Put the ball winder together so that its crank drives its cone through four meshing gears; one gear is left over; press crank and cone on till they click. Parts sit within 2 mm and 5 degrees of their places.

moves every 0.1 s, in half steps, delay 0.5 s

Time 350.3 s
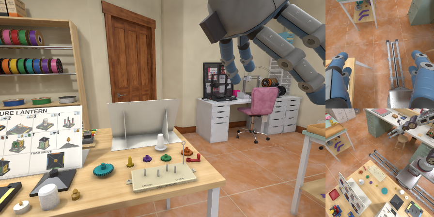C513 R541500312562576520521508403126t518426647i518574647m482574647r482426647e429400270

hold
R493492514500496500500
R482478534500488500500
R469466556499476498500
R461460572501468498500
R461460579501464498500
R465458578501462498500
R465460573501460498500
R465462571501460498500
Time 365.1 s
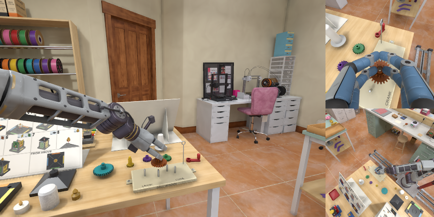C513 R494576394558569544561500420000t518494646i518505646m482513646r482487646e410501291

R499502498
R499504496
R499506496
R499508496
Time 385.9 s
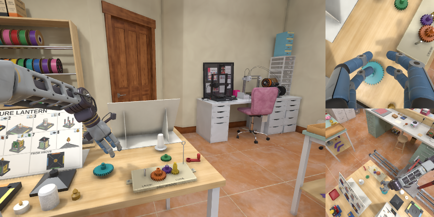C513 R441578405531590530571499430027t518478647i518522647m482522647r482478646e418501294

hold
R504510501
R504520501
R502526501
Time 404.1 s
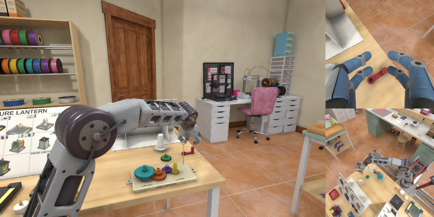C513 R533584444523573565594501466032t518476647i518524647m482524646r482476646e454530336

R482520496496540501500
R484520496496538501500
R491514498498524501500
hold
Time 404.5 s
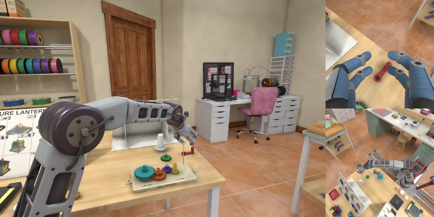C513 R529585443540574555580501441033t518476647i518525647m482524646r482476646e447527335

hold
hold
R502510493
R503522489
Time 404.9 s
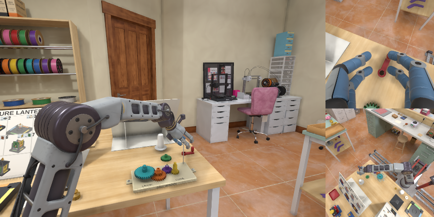C513 R526589442551575541562500422033t518476647i518525647m482524646r482476646e443527338

R502526491
R499526498
R499524498
R500522500
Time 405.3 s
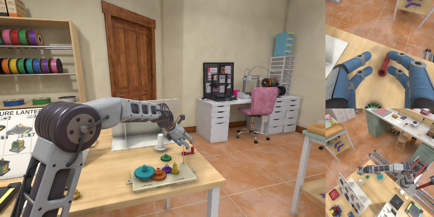C513 R526589442552575540561500421033t518476647i518525647m482524646r482476646e443527338

R500514500
R500510500t500502500i500498500m500499500r500501500
R500506500t500505500i500494500m500496500r500504500
Rt500505500
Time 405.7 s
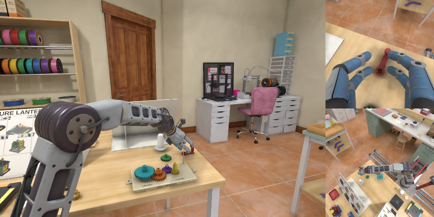C513 R526594441552575540561500421033t518476647i518525647m482524646r482476646e443527338

Rt500505500i500494500m500496500r500504500
Rt500505500i500494500m500496500r500504500
Rt500505500i500494500m500496500r500504500
Rt500505500i500494500m500496500r500504500
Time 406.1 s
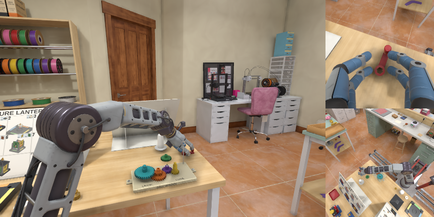C513 R526597441552575540561500421030t518477647i518524647m482524646r482476646e444528339

Rt500505500i500494500m500501500r500499500
Rt500505500i500494500m500501500r500499500
Rt500505500i500494500
Rt500505500i500494500
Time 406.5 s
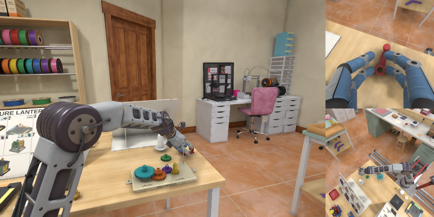C513 R526597441552575540561500421016t518484647i518516647m482519646r482481646e444528339

Ri500498499m500499500r500501500
Rt500506497i500490495m500490497r500510497
Rt500513493i500479489m500478492r500522492
Rt500520489i500470482m500469485r500531485
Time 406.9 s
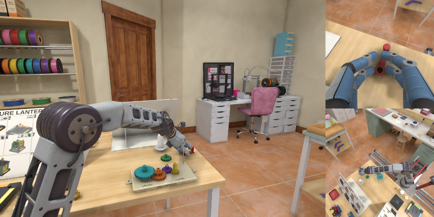C513 R526597441552575540561500421003t518490647i518509647m482519647r482481647e444528339

Rt500521488i500469480m500468483r500532483
hold
R498496501
R496478499
R488458495500502500500r500531484
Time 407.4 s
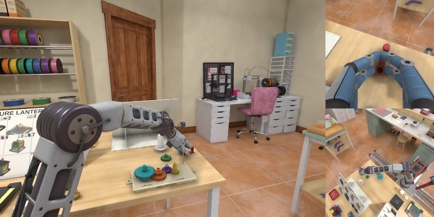C513 R526597441552575540561500421000t518494646i518505646m482517646r482483646e444528339

R469446483501504502500
R447442471501506502500
R431446456500508500500
R422456446500510500500
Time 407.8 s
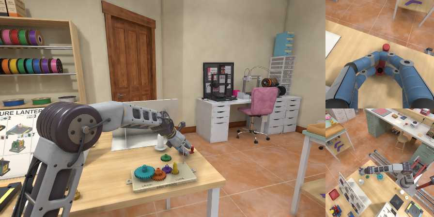C513 R526597441552575540561500421000t518495646i518504646m482517646r482484646e444528339

R420464438500510500500
R420470432498512501500
R423474429498512501500
R426476424498512501500
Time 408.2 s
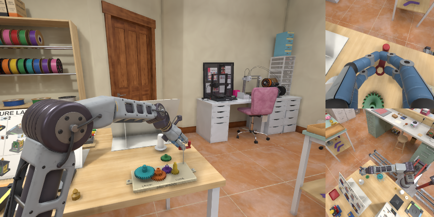C513 R520587437553576539559501419000t518495646i518504646m482517646r482484646e439525333

R429482419498510501500
R432488415501510502500
R442498414501510502500
R454508419498508501500
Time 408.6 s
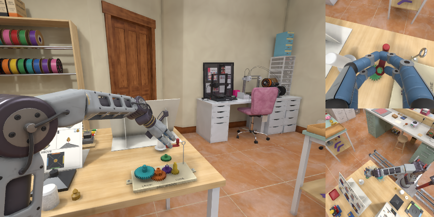C513 R503579424556575535553500415000t518495646i518504646m482517646r482484646e428520318

R470524440498506501500
R482532463
R494524485499502502500
R499510496
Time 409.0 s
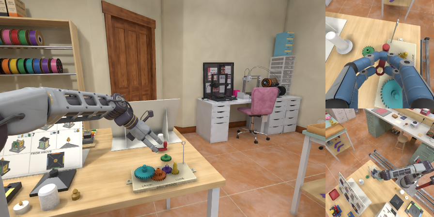C513 R488575407558575531546501411000t518495646i518504646m482517646r482484646e419518300

hold
R500500500
hold
R500500500500504500500
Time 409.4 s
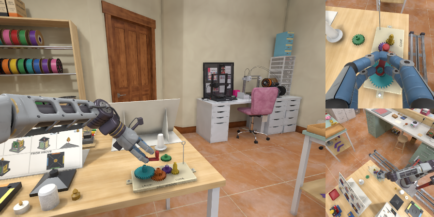C513 R481579394560575528542500409000t518495646i518504646m482517646r482484646e415519287

R499504498500514500500
R498510499500526500500
R498512499499520498500
R500512500
R499512498500502500500
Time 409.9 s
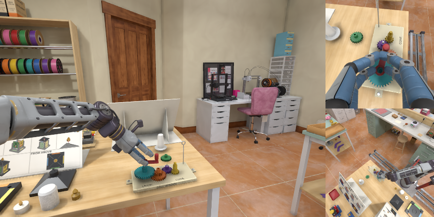C513 R481580393559576527541500409000t518495646i518504646m482517646r482484646e415519287

R499514498
R500512500
R500512500
R498512501
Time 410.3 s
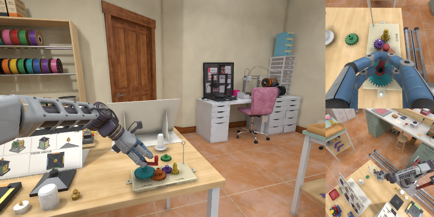C513 R481582393562576519529500404000t518495646i518504646m482517646r482484646e417519291

R498508499
R499504498
R500502500
hold
